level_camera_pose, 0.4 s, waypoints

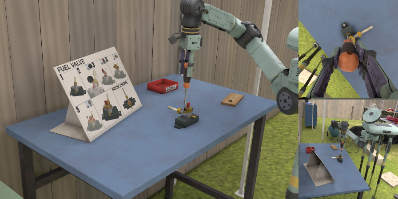R 164 397 1391, 0 100 0, -32 0 95, 31. Base. Camera 631, 1 35 94, 100 -3 0
R541599598500600500468500595031 B500500500

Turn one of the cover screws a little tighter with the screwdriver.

R541600598500600500487500599000
